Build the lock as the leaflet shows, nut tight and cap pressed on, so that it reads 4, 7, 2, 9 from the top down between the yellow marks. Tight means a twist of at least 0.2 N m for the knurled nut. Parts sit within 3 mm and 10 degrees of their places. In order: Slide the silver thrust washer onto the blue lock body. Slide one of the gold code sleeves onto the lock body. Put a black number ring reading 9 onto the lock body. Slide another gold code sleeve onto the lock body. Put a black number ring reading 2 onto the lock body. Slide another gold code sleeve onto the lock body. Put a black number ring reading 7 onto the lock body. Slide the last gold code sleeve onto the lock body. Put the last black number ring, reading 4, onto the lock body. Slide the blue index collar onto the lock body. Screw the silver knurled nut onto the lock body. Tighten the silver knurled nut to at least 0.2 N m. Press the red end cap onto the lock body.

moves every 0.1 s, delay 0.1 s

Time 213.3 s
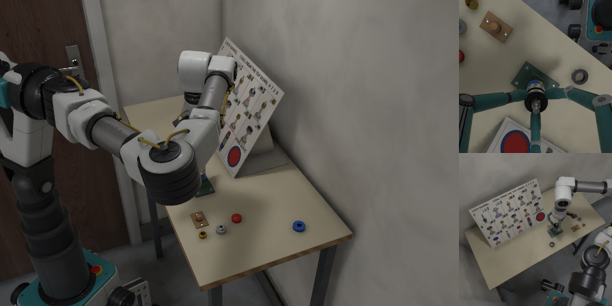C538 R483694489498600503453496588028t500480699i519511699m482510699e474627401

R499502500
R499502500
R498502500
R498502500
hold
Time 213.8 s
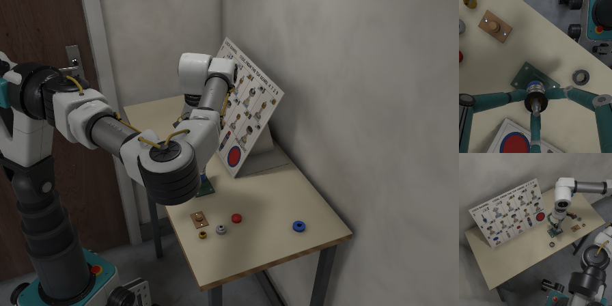C538 R483696489498600503454496588028t500480699i519511699m482510699e474627401

R499501500
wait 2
Rt500509498m511493496
Rt500504499i494496498m505496498
Rt500499500i500500501m500500501
Ri501501500m499501500
Rt500498500i501501500m499501500
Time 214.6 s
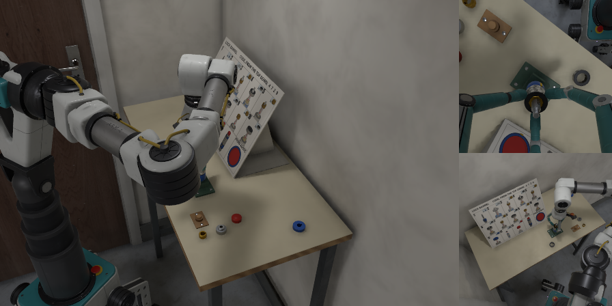C538 R483697489498600503454496588032t500479699i520512700m481511699e474627401

Rt500498500i502501500m498501500
Rt500497500i503501500m497502500
Rt500495500i504502500m496502500
Rm497502500
Rt500497500m498501500
hold
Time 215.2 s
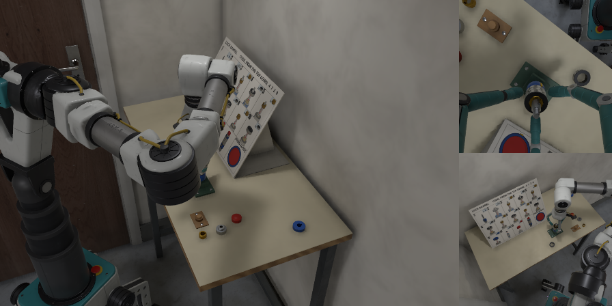C538 R483697489498600503454496588043t500472699i525514699m476514699e474627401

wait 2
R499493500e499504498
R499485499
R498473499
R498464496
R499463485499499500500
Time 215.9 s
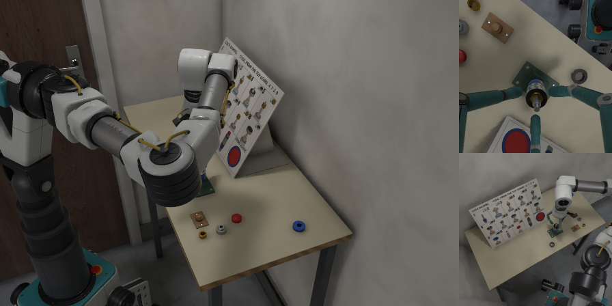C538 R483691489498600503453496588043t500472699i525514699m476514699e474628401

R501469470
R502481456499498500500
R502493448500498500500e444491459
R502505446500497500500
R502512448
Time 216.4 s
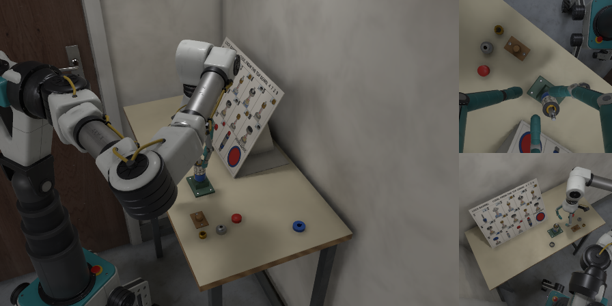C538 R484683471497600503451496587043t500472699i525514699m476514699e458626388

R502517450499498499500
R502520451499498499500t500502500i498499500m502499500e446506476
R502521451499498500500t500504500i496498500m504498500
R502523452499498500500t500504500
R502528455499498500500t500501500m502499500e456511487
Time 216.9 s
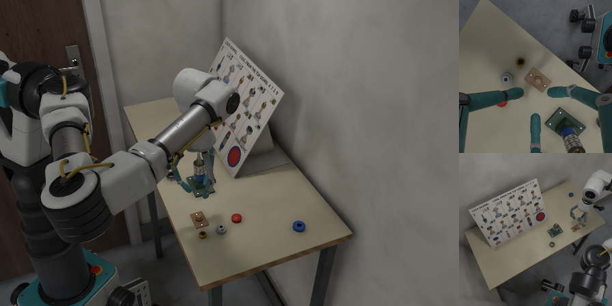C538 R486691450497600502448497586036t500476699i521512699m479512699e434627377

R502533461499498499500t500506499i492495498m508495498
R502536473t500501500i498499500m501499500
R501536486t500507499i492495498m508495498e488511497
R500530496t500498501i503502501m497502501
R500522500
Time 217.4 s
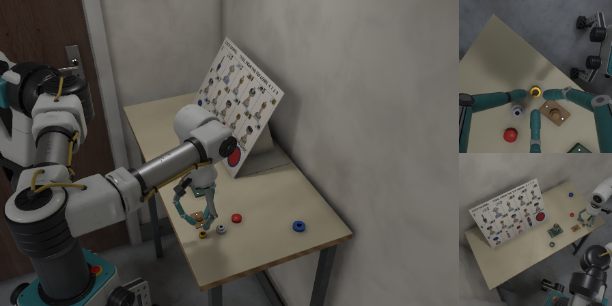C538 R487705439498600502447497585023t500481699i515509698m485508698e424631374

hold
R499504501t500499500
R499500501500500500500
hold
hold
hold
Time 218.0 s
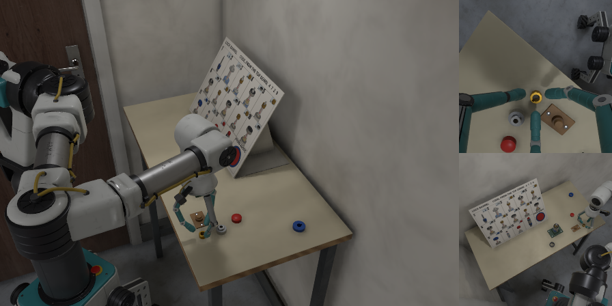C538 R487709439498600502447498585031t500477699i519511699m481511699e424632374

hold
R500499502
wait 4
R500500501
R500501501
R500503501
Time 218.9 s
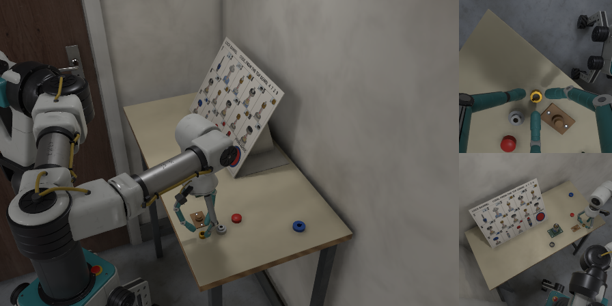C538 R487710439498600502447498585031t500477699i519511699m481511699e425632374

R499505501
R499506501
R499506502
R500506502
R499506501e502506501
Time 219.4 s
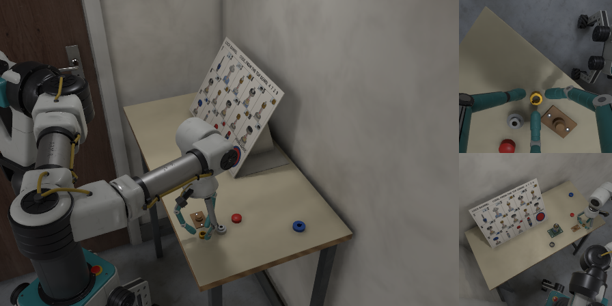C538 R487712440498600502447497585031t500477699i519511699m481511699e425633374

R499506501
R499505501
R499503501
R499502501
R499502501
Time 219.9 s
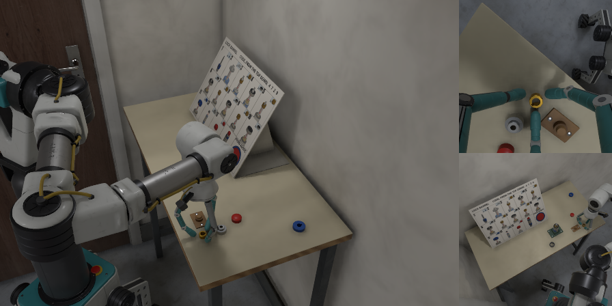C538 R487715440498600502447498585031t500477699i519511699m481511699e425634374

hold
hold
hold
Rt500502500i499499500m501500500
Rt500505500i496498500m503498500
hold
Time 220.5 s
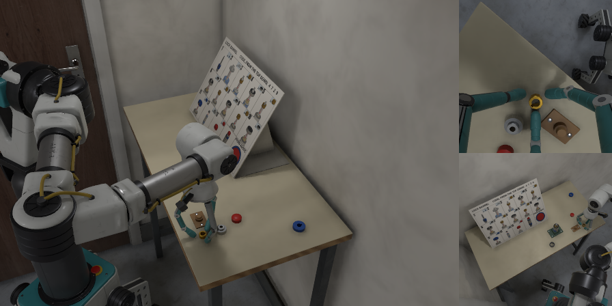C538 R487715440498600502447498585028t500480699i518510699m482511699e425634374

Rt500505500i496498500m503498500
Rt500505500i496498500m503498500
Rt500505500i496498500m503498500
Rt500505500i496497500m503498500
Rt500502499i498498499m502499499
Rt500506498i492495497m508496497
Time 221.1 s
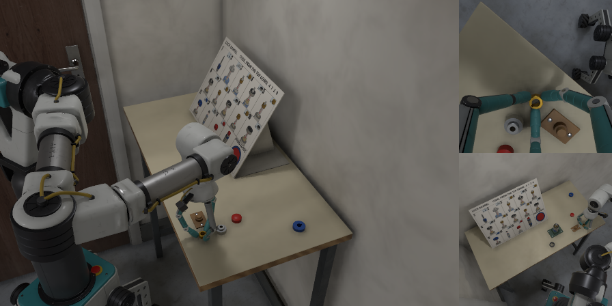C538 R487715440498600502447498585017t500487700i513508700m485508700e425634374

Rt500510496i486492494m514492495
Rt500512495i484491493m515491494
Rt500511496
Ri485492494
Rm515492494
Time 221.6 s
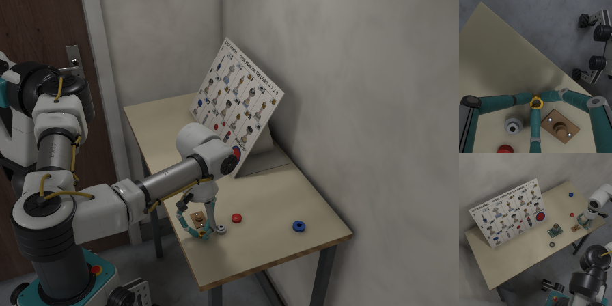C538 R487715440498600502447498585015t500488698i512507699m486508699e425634374

hold
hold
R499495501500498500500
R499491501500496500500
R499487501500491500500
R499484501500485500500
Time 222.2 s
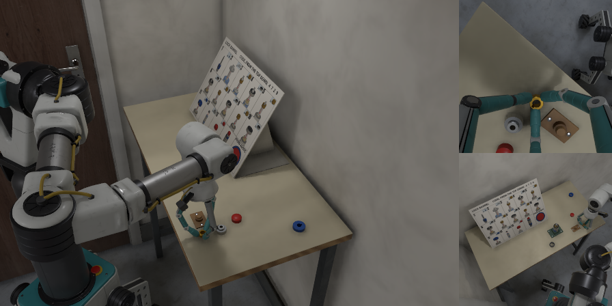C538 R487714440498600502444497583015t500488698i512507699m486508699e425633374

R499483501499481500500e502497501
R500482501499478500500
R500482503499477500500
R499481504500476500500
R498482506500476500500e506498501
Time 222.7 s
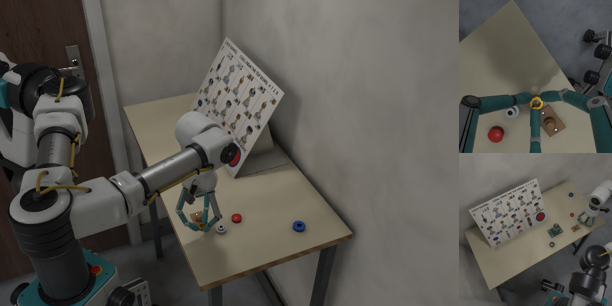C538 R487707441498600500423498563015t500488698i512507699m486508699e425631375

R498483508500476500500
R499485510499476500500
R499486512499477500500t500509497i484492494m516493494
R498487514500477501500e514500504
R498488515500477501500
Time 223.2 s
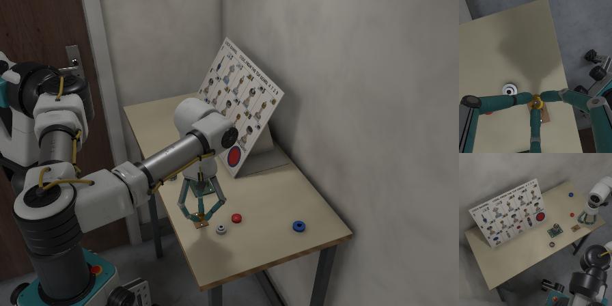C538 R487701445498600499406498533015t500488698i512507699m487508699e429629375

R498489516500476500500
R497488516500476500500
R497488516500476500500e516501504
R497488515500476500500
R498489516500476500500
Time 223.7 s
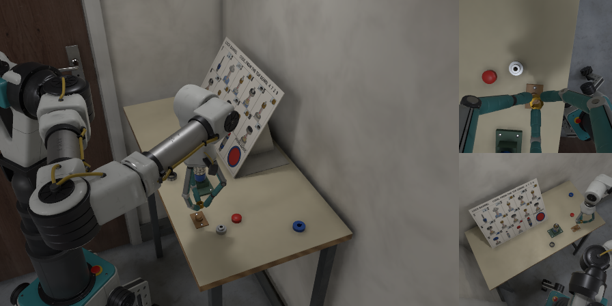C538 R486696452498600498400498501015t500488698i512507699m487508699e434629377

R497489516499477500500
R497489517499477500500e519501507
R498489517499477501500
R498489517500476501500
R498489516500476501500i484493494m516492494
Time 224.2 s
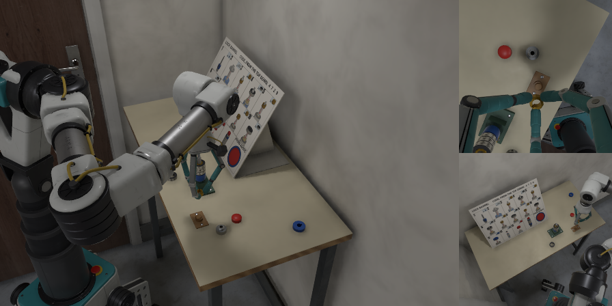C538 R484692460498600496407497464015t500488698i512507699m487508699e444629380

R498488516500476500500
R498489515500476500500e513489507
R499489515500477500500
R499490515500477500500
R498489515500477500500
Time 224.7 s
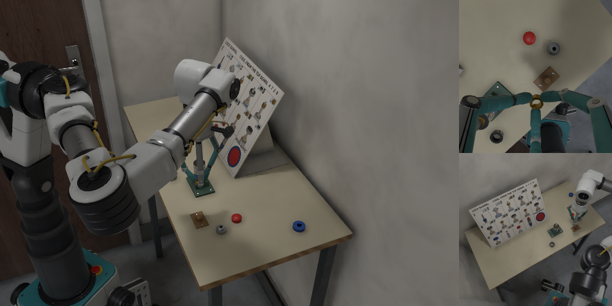C538 R483688466499600496423496436015t500488698i512508699m487508699e449626383

R497489515500476501500
R497490516499476501500
R498491517499476501500e516490511
R498492518500476500500
R497493517500477500500
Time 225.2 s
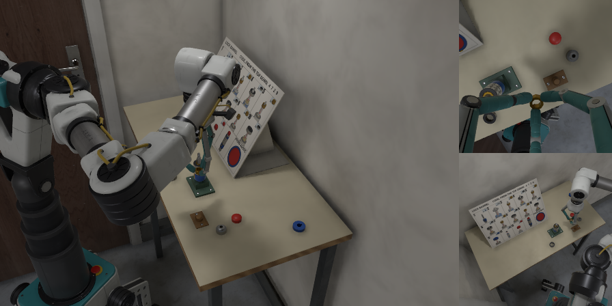C538 R482684472500600495450495414015t500488698i512508699m487508699e457625388

R497493517500477500500
R497495518500477501500
R498496518500476501500
R498497518500476501500
R497498518500476500500
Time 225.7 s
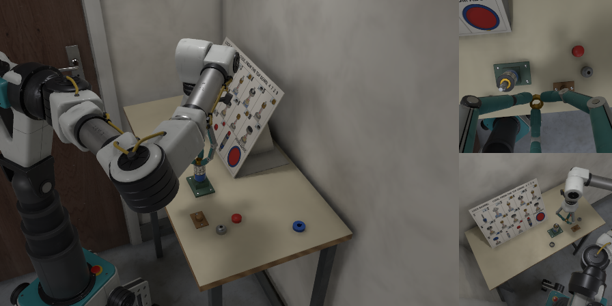C538 R481682479501600495482495402015t500488698i512508699m487508699e465624393

R497499518499476500500t500508498i483493494m517492494
R497499519499477500500
R497499519500477501500
R497499518500477501500
R496499517500477501500
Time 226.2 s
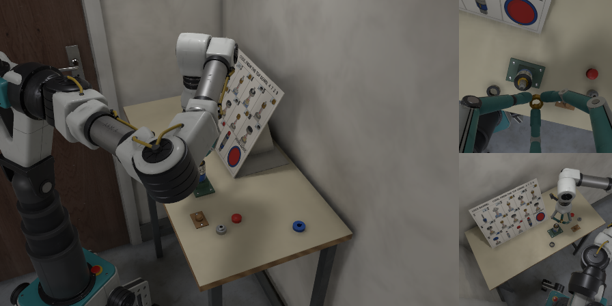C538 R479682487502600494521494402015t500488699i512508699m487508699e475625402

R497501514500478500500
R497503511500480500500
R498504506500485500500
R498504503500490500500
hold
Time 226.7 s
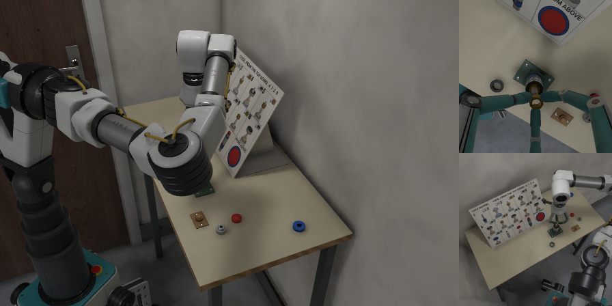C538 R478683491503600495546494412015t500488699i512508699m487508699e479626406

R498500500500498500500
hold
Rm518493493
hold
hold
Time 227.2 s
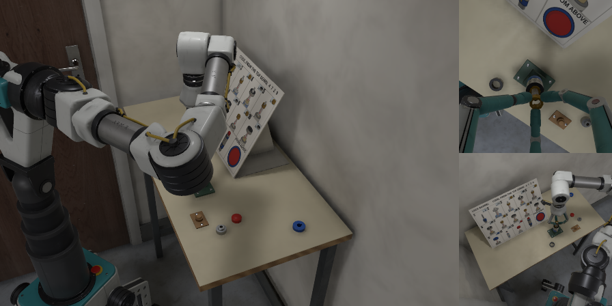C538 R478684492503600495550494414015t500488699i512508699m487508699e479626406

hold
hold
R498499499
hold
hold
hold
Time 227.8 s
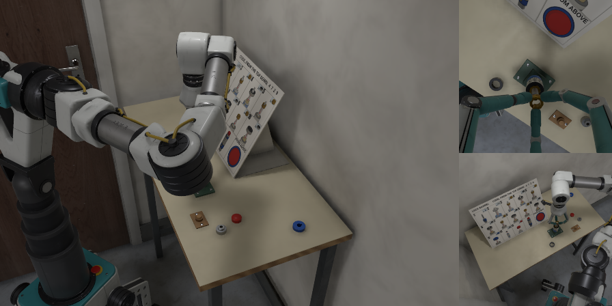C538 R478684491503600495550494414015t500488699i512508699m487508699e478626406

R498498500500499500500
R498499500500497500500
R498500500500495500500
R498502500501492500500
R498503500501490500500
R498503500501489501500
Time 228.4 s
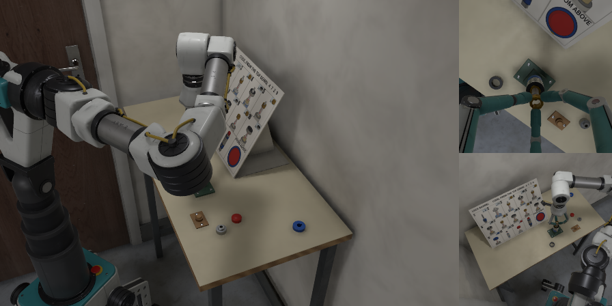C538 R478684491503600495555494416015t500488699i512508699m487508699e478626406

R498504500501489501500e496503495
R498505500501491500500
R498505500501494500500
R498505500
R498504500500498500500
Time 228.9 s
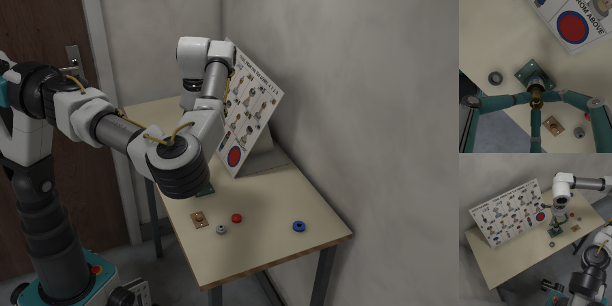C538 R478687491503600497566496425015t500488699i512508699m487508699e477627404

R499503500
R499502500
hold
hold
R498499500
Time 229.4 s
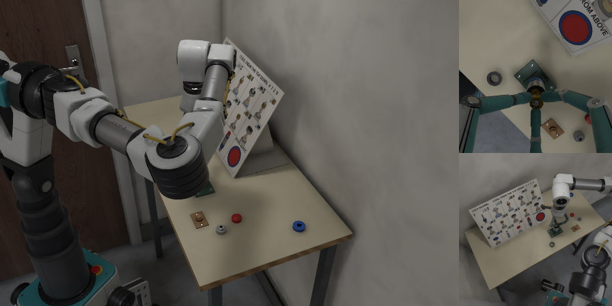C538 R478688491503600497567496426015t500488699i512508699m487508699e477627404

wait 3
R498500500
R498501500500501500500
R498502499
R498502499
R498503500
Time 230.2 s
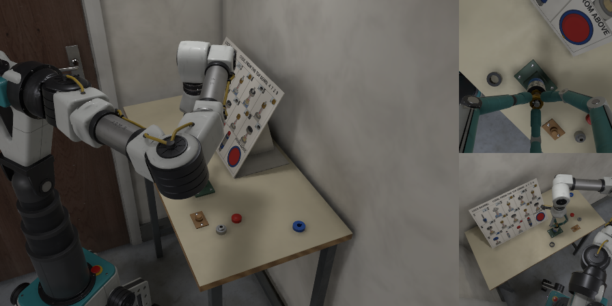C538 R478689491503600497567496426015t500488699i512508699m487508699e477626404

R498503500
R498504500
R498504500
R498504500
R498504500
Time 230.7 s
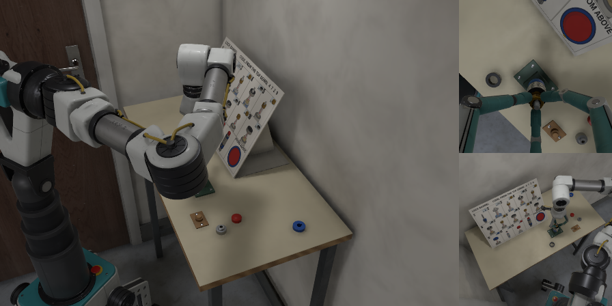C538 R477691491503600497567496426015t500488699i512508699m487508699e477626404

R499503500
R498503499
hold
R498501500
hold
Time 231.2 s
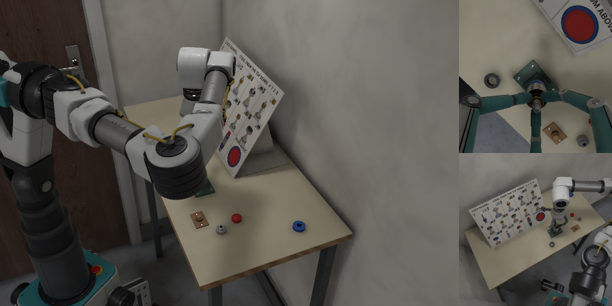C538 R477693491503600497567496426015t500488699i512508699m487508699e476626403

hold
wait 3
R499500500
R499500500500501500500
hold
hold
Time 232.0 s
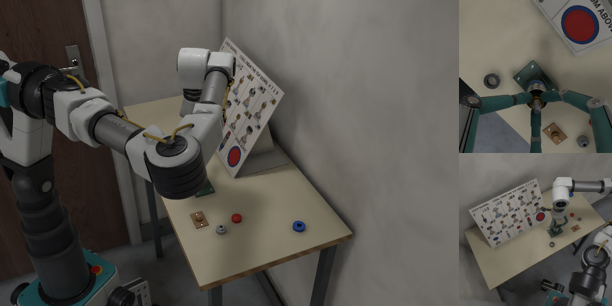C538 R478693491503600497566496425015t500488699i512508699m487508699e477626404

Rt500507498i482494493m516493494
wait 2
Rt500504499i491497497m509496497
Rt500501500i500500501m501500500
Rt500499500i501500500m499500500
Rt500498500i501501500m499501500
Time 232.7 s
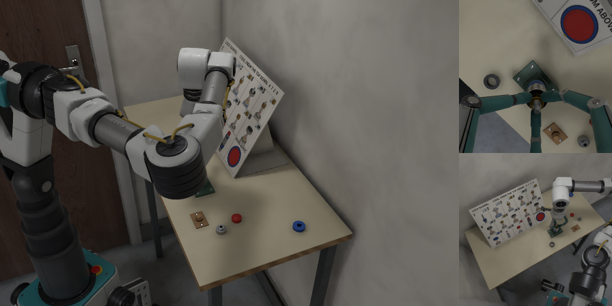C538 R478693491503600497566496425016t500488699i513508699m486509699e477626404

Rt500497500i502501500m498501500
Rt500497500i502501500
Rt500490500i508504500m493504500
Rt500490500i511506500m492504500
Rt500492500i512506500m495503500
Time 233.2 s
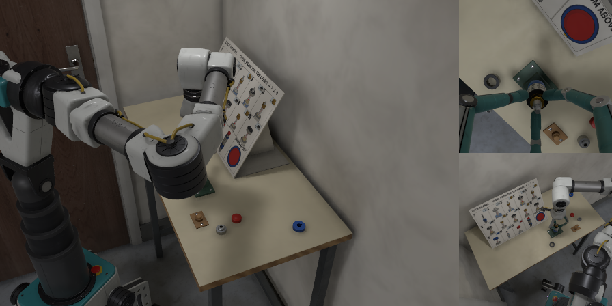C538 R478694491503600497566496425035t500477699i520512699m479513699e477626404

Ri504502500
Ri499499500
hold
hold
hold
R498492499
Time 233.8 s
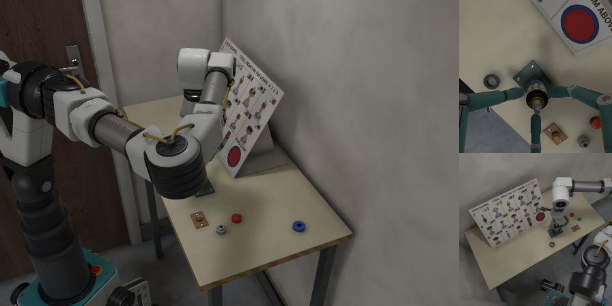C538 R478694491503600497566496425040t500474699i523514699m477514699e477626404

R498486499500501500500
R498479499500506499500
R498476500500512499500
R496475501500518499500
R492476502501521500500
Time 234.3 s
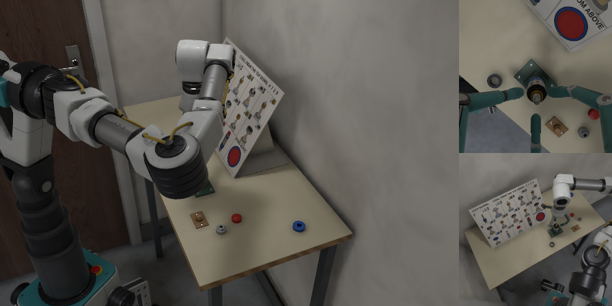C538 R478687491503600497559496420040t500474699i523514699m477514699e477626404

R486482505500523500500
R480489507500523500500
R476497508500523500500
R475503508500523500500e505503506
R476508508500523500500
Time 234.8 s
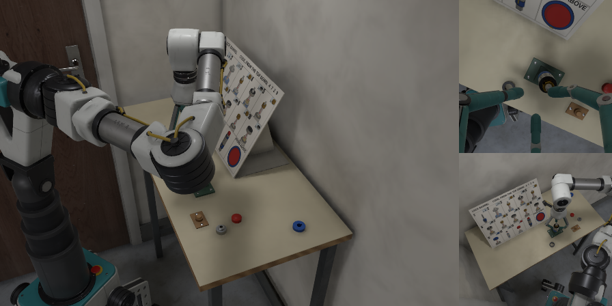C538 R470682494502600497526496404040t500474699i523514699m477514699e480626408

R478513508500523500500t500497500i502501500m497501500
R481516508501523500500
R481518506501523500500
R482518506501524500500t500499500
R483518505500524500500
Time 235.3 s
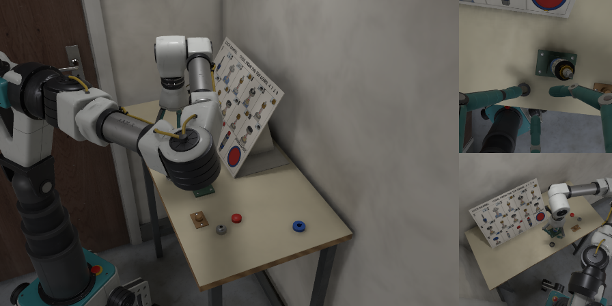C538 R463689498501600497492497400045t500471699i525515699m474515699e483627411

R483518505500523500500
R484519505501523500500
R486521504501523500500
R489524504501522500500
R493529502500518500500
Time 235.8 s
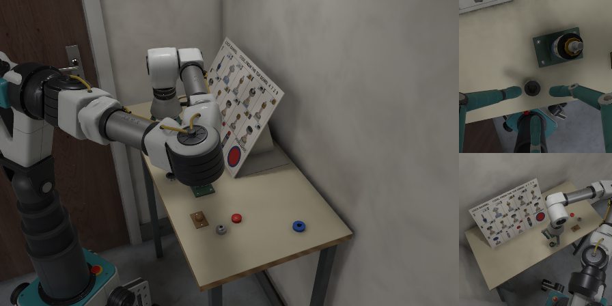C538 R458697500500600497462497408046t500471699i525515699m474515699e485627414

R496531501500512500500
R497527500
R498520500
R498511500
hold
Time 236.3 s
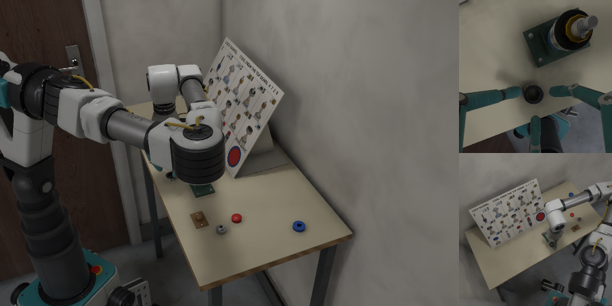C538 R458709501499600497449497414046t500471699i525515699m474515699e486628415

hold
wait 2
R499500501
R499502502
R498504502
R498505502
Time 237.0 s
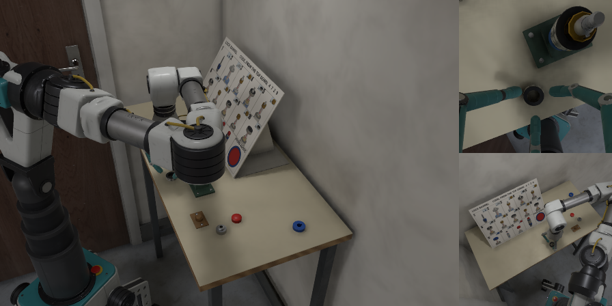C538 R458710501499600497450497414046t500471699i525515699m474515699e486628415

R498505502
R499505501
R499506501501500499500
R499506501
R498506500
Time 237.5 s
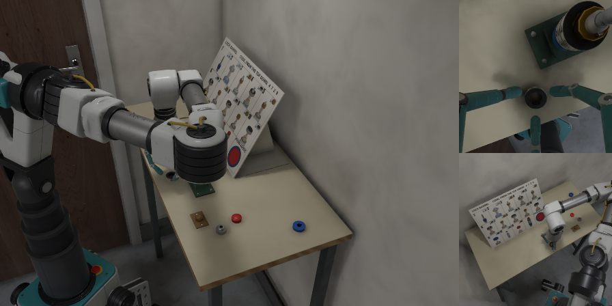C538 R458713502500600497450497414046t500471699i525515699m474515699e487629417

R498504500500500500500
R499503500
R499502500
R499501500
hold
